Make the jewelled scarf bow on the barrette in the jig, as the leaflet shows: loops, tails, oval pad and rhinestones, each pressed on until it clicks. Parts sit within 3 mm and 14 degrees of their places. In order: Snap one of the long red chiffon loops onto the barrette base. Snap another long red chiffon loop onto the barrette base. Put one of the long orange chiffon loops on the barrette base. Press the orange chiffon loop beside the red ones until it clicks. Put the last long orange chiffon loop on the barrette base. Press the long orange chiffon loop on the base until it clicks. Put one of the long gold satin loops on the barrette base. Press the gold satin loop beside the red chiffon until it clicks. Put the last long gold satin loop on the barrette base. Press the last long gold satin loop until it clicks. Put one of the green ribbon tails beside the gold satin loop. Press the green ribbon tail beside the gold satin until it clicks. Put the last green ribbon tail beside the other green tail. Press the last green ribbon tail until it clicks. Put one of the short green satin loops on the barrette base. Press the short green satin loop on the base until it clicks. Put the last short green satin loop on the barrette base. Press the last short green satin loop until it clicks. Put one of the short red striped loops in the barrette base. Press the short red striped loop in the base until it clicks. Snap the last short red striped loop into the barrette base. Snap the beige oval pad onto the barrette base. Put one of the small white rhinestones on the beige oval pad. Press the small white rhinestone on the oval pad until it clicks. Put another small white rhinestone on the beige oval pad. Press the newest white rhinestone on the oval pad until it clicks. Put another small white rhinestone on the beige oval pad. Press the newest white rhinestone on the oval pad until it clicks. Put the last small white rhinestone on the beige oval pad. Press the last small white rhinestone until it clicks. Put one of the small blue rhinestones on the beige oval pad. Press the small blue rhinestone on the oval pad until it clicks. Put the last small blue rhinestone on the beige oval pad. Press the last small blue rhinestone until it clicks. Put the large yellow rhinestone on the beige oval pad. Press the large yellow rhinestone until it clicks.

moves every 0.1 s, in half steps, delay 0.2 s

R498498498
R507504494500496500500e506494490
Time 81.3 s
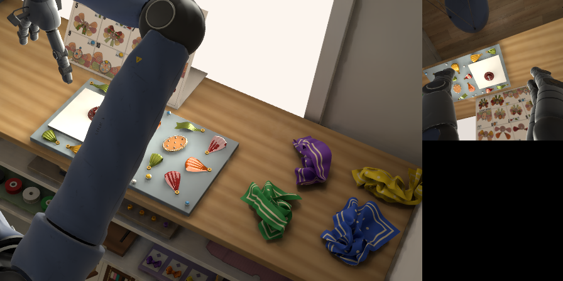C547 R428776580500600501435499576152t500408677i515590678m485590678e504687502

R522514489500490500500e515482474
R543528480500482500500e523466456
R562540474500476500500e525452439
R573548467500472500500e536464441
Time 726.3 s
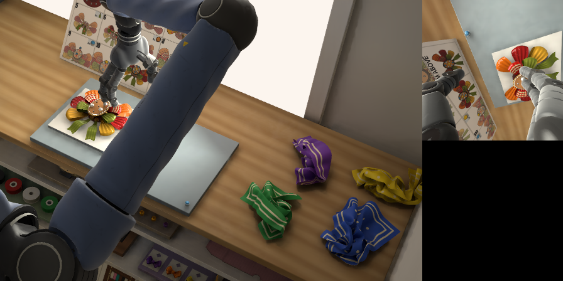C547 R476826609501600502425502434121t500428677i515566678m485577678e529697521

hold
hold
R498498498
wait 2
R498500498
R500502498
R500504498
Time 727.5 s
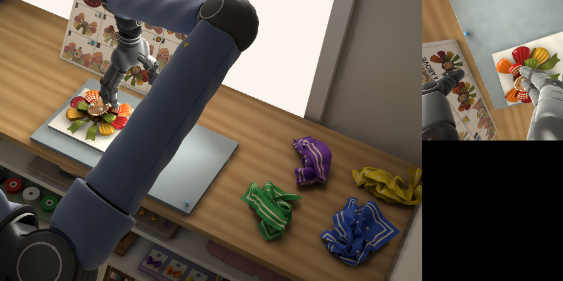C547 R477828609501600501425502434121t500428677i515566678m485577678e530698521

R498504500m500499500
hold
R498502498m500498500
Rm500497501
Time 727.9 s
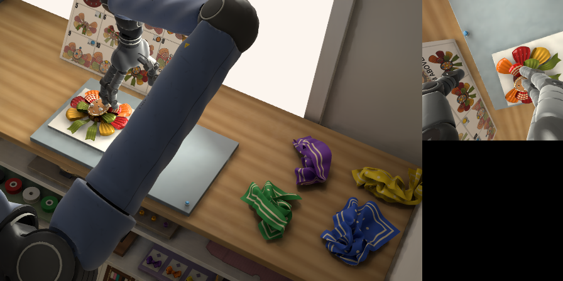C547 R477828609500600501425501434121t500428677i515566678m485577678e530699522

hold
Rm500496502
hold
Rm500495502
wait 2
R498504498m500496501
R498506500m500496500
R498506500
Rm500496500
hold
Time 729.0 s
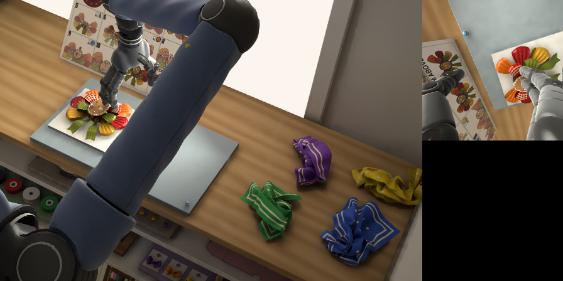C547 R477828609500600501425500434121t500428677i515566678m485577678e530699522

R498504498
Rm500495502
Rm500495503
Rm500494503
Rm500494503
Rm500494503
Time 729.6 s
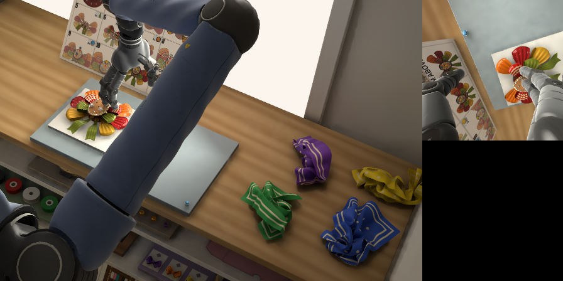C547 R477828609499600501425500434120t500428677i515566678m485577678e530699522

R498500498m500494502
R498494498
R498488500m500496499e488488501
R496484501m500499498
R498482498m500503497
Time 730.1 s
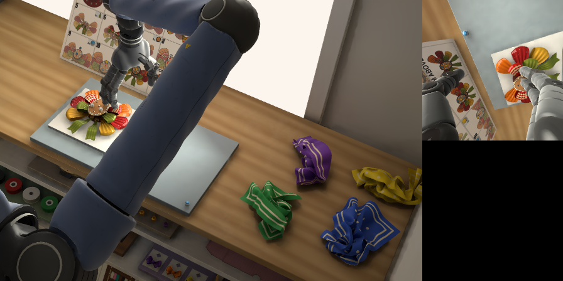C547 R477828609500600501425500434120t500428677i515566678m485575680e530698521

R499484496m500504499
R500490498
hold
hold
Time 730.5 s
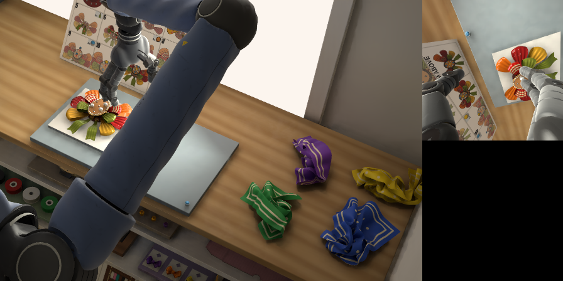C547 R477825609501600502425502434120t500428677i515566678m485576677e529696520

hold
hold
R497494497i500504500m500494500
R499492494
R502490489
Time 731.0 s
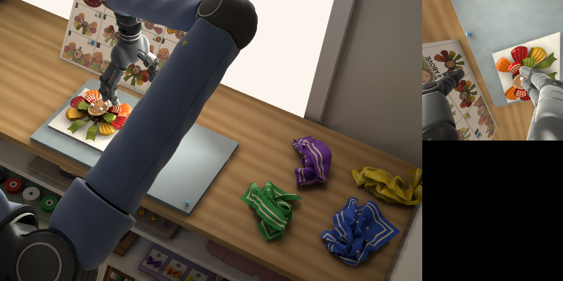C547 R477825609501600502425502434120t500428677i515566678m485576678e529696520

R504488483
R506486474i500501500
R509486465
R513488458500504500500
